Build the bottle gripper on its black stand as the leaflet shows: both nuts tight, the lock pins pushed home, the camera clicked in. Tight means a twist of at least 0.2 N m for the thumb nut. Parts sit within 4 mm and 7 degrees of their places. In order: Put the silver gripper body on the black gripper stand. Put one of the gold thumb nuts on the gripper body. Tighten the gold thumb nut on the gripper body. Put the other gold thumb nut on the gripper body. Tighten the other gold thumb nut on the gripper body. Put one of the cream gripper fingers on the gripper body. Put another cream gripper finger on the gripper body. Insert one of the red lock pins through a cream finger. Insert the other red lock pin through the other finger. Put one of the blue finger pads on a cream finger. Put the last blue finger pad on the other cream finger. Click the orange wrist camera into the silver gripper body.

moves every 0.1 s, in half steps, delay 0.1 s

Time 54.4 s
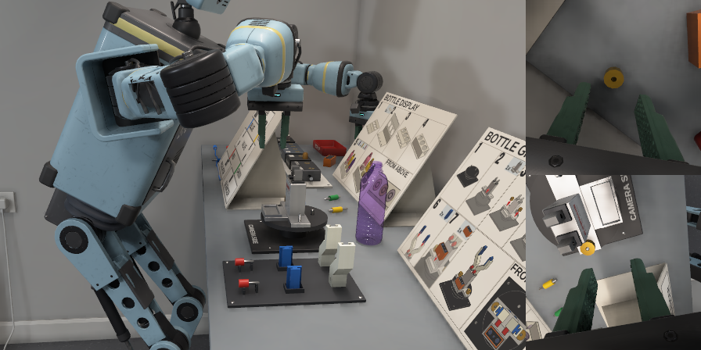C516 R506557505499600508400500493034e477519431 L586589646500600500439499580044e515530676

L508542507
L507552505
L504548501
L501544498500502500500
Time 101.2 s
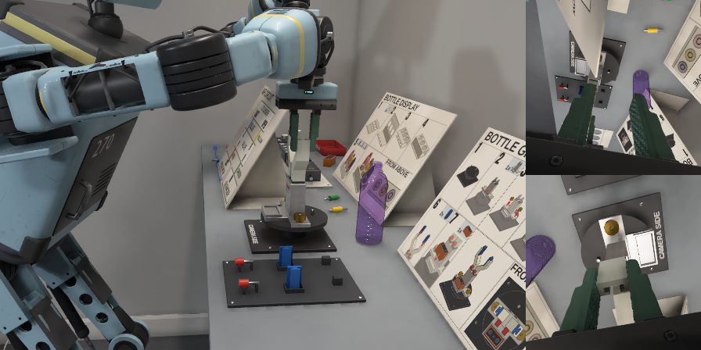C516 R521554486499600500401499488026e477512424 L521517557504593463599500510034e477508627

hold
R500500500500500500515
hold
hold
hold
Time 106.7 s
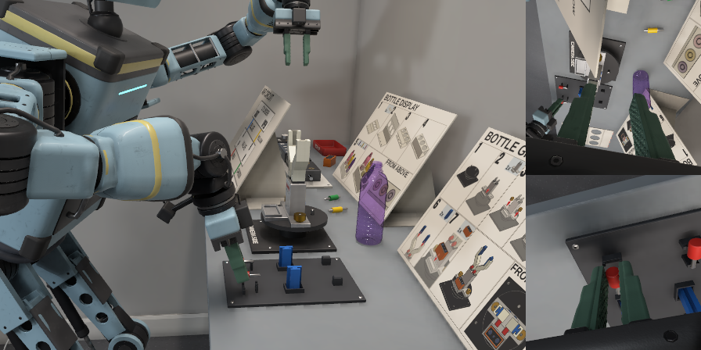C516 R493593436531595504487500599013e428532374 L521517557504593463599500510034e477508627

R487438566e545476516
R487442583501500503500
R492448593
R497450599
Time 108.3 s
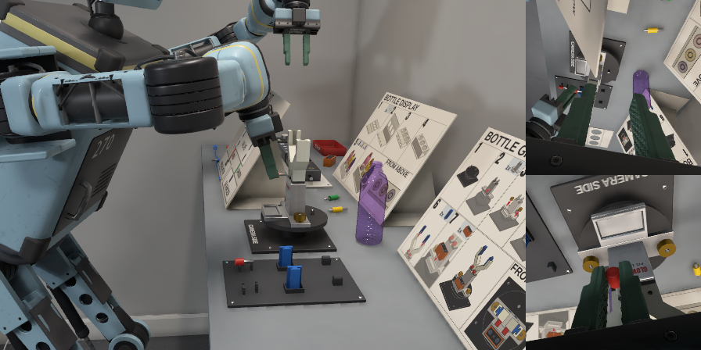C516 R508569492531595504487500599013e474519415 L521517557504593463599500510034e477508626

hold
hold
R503500499
R505500498502500501500
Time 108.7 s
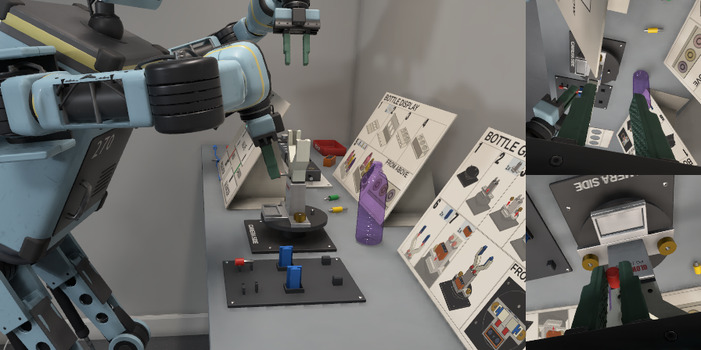C516 R508569492531595504487500599013e474519415 L521517557504593463599500510034e477508626

R507500498
R508500501
R510500501
R512500502
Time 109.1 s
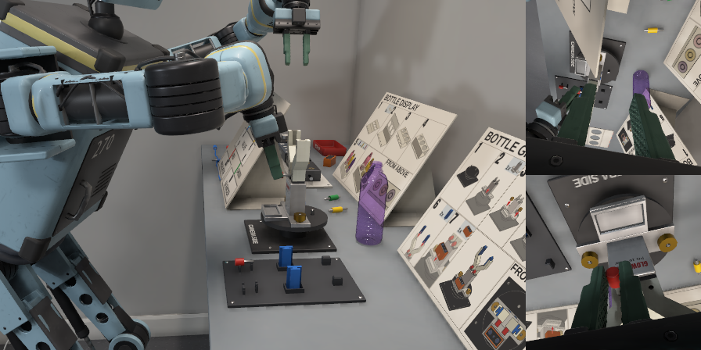C516 R510569492531595504487499599013e474519415 L521517557504593463599500510034e477508626

R513500500
R513500500
R513500500
R513500500
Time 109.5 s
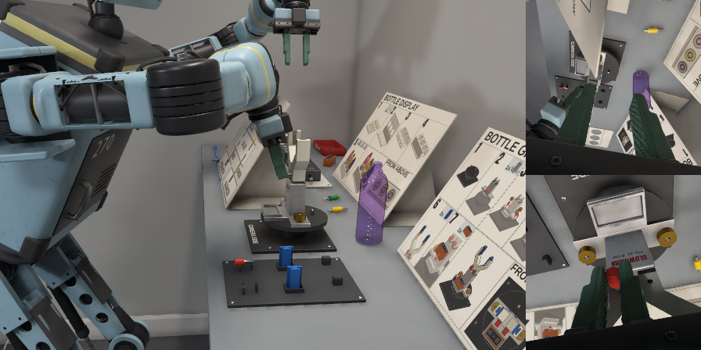C516 R512569493531595505487499599013e474520416 L521517557504593463599500510034e477508626

R513500500
R513500500
hold
hold
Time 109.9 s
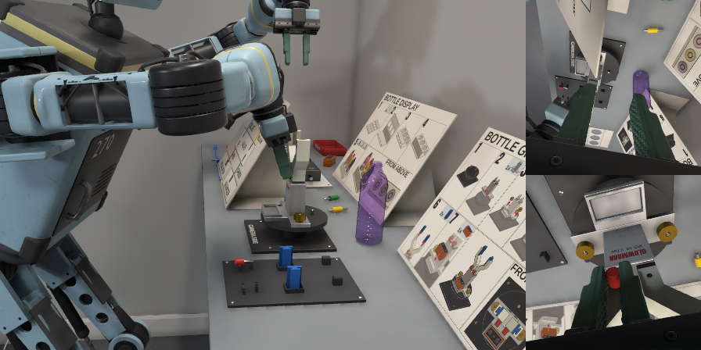C516 R514569493530595504487499599013e475520416 L521517557504593463599500510034e477508626

hold
R502500501500500500500
hold
hold
hold
R500500500
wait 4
R500500500500500500514
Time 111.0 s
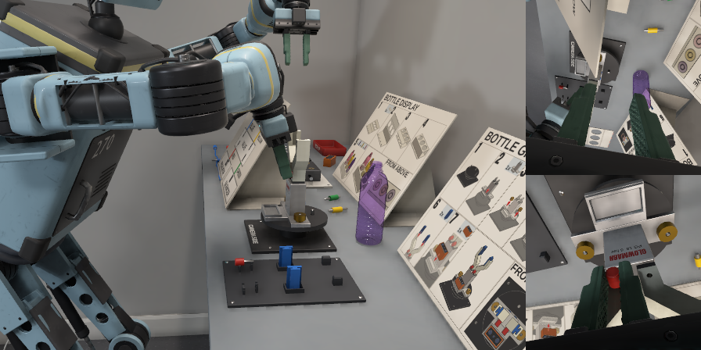C516 R514569493530595504487499599013e475520416 L521517557504593463599500510034e477508626

R500500500500500500511
hold
hold
R492498499
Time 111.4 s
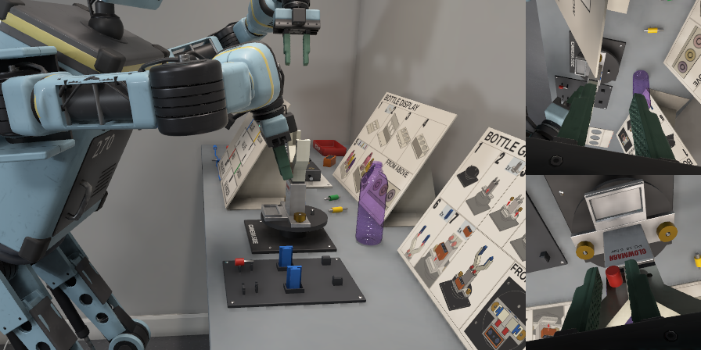C516 R514569493530595504487499599024e475520416 L521517557504593463599500510034e477508626

R473494497
R456490486
R446492472501500503500
R441498451505500504504
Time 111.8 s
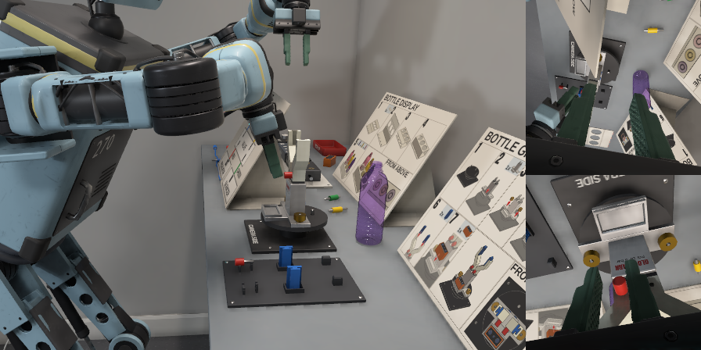C516 R507568491530595505487499599024e474519414 L521517558504593463599500510034e477508626

R437510426506498506500
R440526413504498506500e433518408
R446540408e424522411
R458552411e422530421
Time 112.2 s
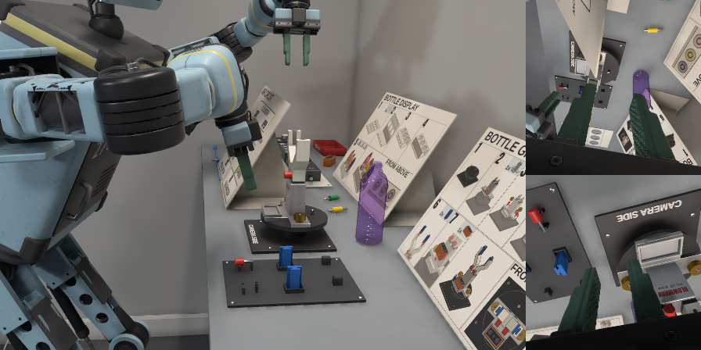C516 R494571475527596508486495599028e463522398 L521517557504593463599500510034e477509626

R472564413496500499500e421534429
R481572421494502498500
R491558435494502494500
R498554459
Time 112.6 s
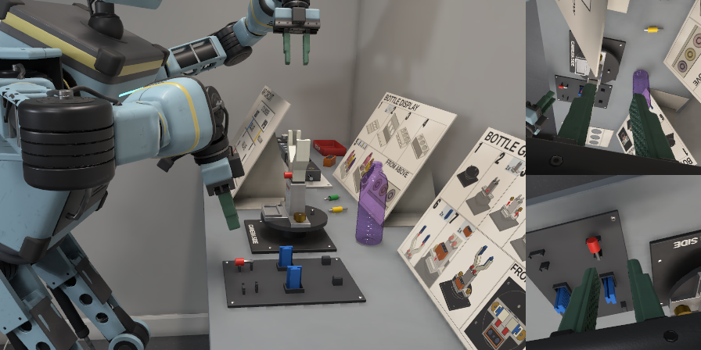C516 R488586456529595505487498599028e443531381 L521517557504593463599500510034e477508627

R505544480
R510540495498500499500
R515540501
R512532502
